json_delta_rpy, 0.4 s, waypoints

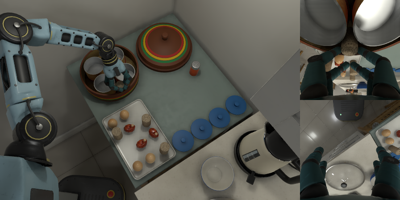R 348 17 1099, 0 0 -100, 0 100 0, 112, tips 19 -66 131, 19 66 131, -19 66 131, -19 -66 131. L 225 536 940, 25 -34 -90, 81 59 0, 32, tips 18 23 131, 19 -25 131, -19 -8 127, -19 8 127. Base. Camera 382 92 1898, -3 38 -93, 100 8 0

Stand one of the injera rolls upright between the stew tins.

{"right": {"position": {"x": 0.2, "y": 0.0, "z": -0.3}}, "left": {"position": {"x": 0.5, "y": 0.4, "z": -1.6}, "rotation": {"roll": 0.2, "pitch": 0.1, "yaw": -0.1}, "grip": 0.17, "thumb": {"thumb_x": 0.0, "thumb_y": 1.0, "thumb_z": 0.0}, "index": {"index_x": 0.0, "index_y": 1.0, "index_z": 0.0}, "middle": {"middle_x": 0.0, "middle_y": 0.2, "middle_z": -0.6}, "ring": {"ring_x": 0.0, "ring_y": -0.2, "ring_z": -0.6}}, "base": {"forward": -0.1, "left": 0.1, "turn_left": 0.0}}
